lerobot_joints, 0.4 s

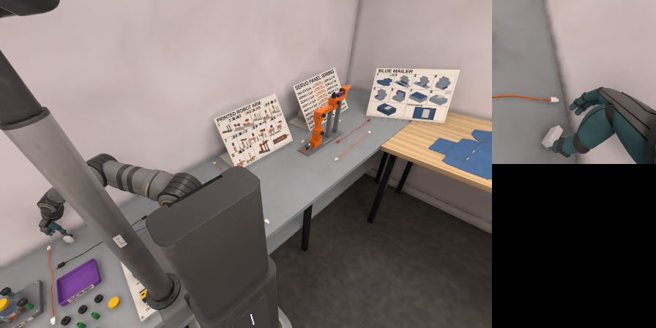R joints -36 69 12 55 -20 20 9, 527 439 71, 0 0 -100, 72 69 0, 54, tips 13 6 105, 20 72 106, 5 73 105. Torso joints 585. Base. Camera -440 86 785, 66 -42 -62, -60 -79 -11
{"j1.pos": -35.7, "j2.pos": 69.0, "j3.pos": 12.0, "j4.pos": 54.7, "j5.pos": -20.0, "j6.pos": 20.4, "j7.pos": 9.0, "grip.pos": 67, "thumb_x.pos": 12.7, "thumb_y.pos": 6.1, "thumb_z.pos": 104.8, "index_x.pos": 19.8, "index_y.pos": 72.2, "index_z.pos": 105.8, "middle_x.pos": 5.2, "middle_y.pos": 72.8, "middle_z.pos": 105.2, "t1.pos": 584.6, "forward.pos": 0.0, "left.pos": 0.0, "turn_left.pos": 0.0}

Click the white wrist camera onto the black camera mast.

{"j1.pos": -36.6, "j2.pos": 73.0, "j3.pos": 9.6, "j4.pos": 53.6, "j5.pos": -19.9, "j6.pos": 17.8, "j7.pos": 11.4, "grip.pos": 66, "thumb_x.pos": 12.8, "thumb_y.pos": 6.5, "thumb_z.pos": 104.8, "index_x.pos": 19.8, "index_y.pos": 72.4, "index_z.pos": 105.8, "middle_x.pos": 5.8, "middle_y.pos": 72.5, "middle_z.pos": 105.2, "t1.pos": 584.6, "forward.pos": 0.2, "left.pos": 0.0, "turn_left.pos": 0.0}
